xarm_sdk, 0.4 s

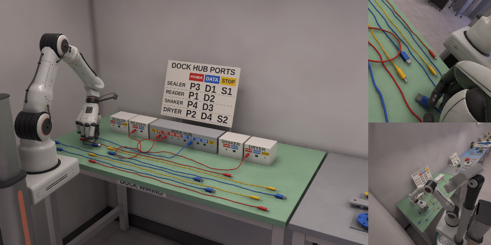R 477 15 21, 3 1 -100, -96 -28 -3, 3, tips 24 49 154, 26 85 157, 9 62 106, -14 57 94, -30 55 85. Base. Camera -1118 -1146 831, 87 36 -35, 38 -92 -1
arm.set_servo_cartesian([477.2, 14.9, 21.3, -178.2, -0.1, -73.6])
arm.set_gripper_position(16)
arm.move_thumb(24.1, 49.2, 154.3)
arm.move_index(25.6, 84.5, 156.7)
arm.move_middle(9.1, 61.6, 105.8)
arm.move_ring(-13.9, 57.1, 93.5)
arm.move_little(-30.3, 55.2, 84.7)
base.move(0.0, 0.0, 0.0)

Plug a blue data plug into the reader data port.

arm.set_servo_cartesian([469.0, 12.9, 13.9, -178.2, -0.1, -73.6])
arm.set_gripper_position(17)
arm.move_thumb(24.5, 48.8, 154.4)
arm.move_index(25.6, 84.3, 156.0)
arm.move_middle(9.1, 61.6, 105.9)
arm.move_ring(-13.9, 57.2, 93.6)
arm.move_little(-30.0, 55.1, 84.8)
base.move(0.1, 0.1, 0.0)
